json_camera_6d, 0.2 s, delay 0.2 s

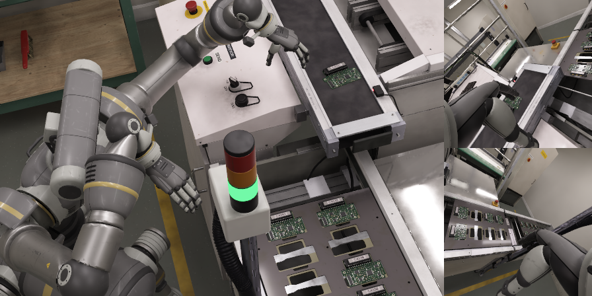R -95 99 1491, 8 63 77, 86 35 -37, 81, tips 13 -10 103, 18 89 104, 3 89 105, -11 90 102, -24 88 86. L 170 -225 1813, 7 63 77, -99 -4 13, 80, tips 13 7 104, 20 -86 105, 5 -86 105, -8 -33 56, -18 -32 50. Camera 2405, -8 -63 -77
{"right": {"position": [-0.095, 0.099, 1.491], "rotation": [0.505, -0.694, 0.513, 0.860, 0.350, -0.372], "gripper": 0.081, "thumb": [0.013, -0.010, 0.103], "index": [0.018, 0.089, 0.104], "middle": [0.003, 0.089, 0.105], "ring": [-0.011, 0.090, 0.102], "little": [-0.024, 0.088, 0.086]}, "left": {"position": [0.170, -0.225, 1.813], "rotation": [-0.113, 0.773, -0.624, -0.991, -0.042, 0.127], "gripper": 0.080, "thumb": [0.013, 0.007, 0.104], "index": [0.020, -0.086, 0.105], "middle": [0.005, -0.086, 0.105], "ring": [-0.008, -0.033, 0.056], "little": [-0.018, -0.032, 0.050]}}

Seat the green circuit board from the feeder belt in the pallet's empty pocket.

{"right": {"position": [-0.095, 0.099, 1.491], "rotation": [0.505, -0.694, 0.513, 0.860, 0.351, -0.372], "gripper": 0.081, "thumb": [0.013, -0.010, 0.103], "index": [0.018, 0.089, 0.104], "middle": [0.003, 0.089, 0.105], "ring": [-0.011, 0.090, 0.102], "little": [-0.024, 0.088, 0.086]}, "left": {"position": [0.256, -0.250, 1.858], "rotation": [0.150, 0.760, -0.632, -0.985, 0.167, -0.033], "gripper": 0.079, "thumb": [0.013, 0.006, 0.104], "index": [0.020, -0.085, 0.105], "middle": [0.005, -0.085, 0.105], "ring": [-0.009, -0.033, 0.055], "little": [-0.018, -0.032, 0.050]}}
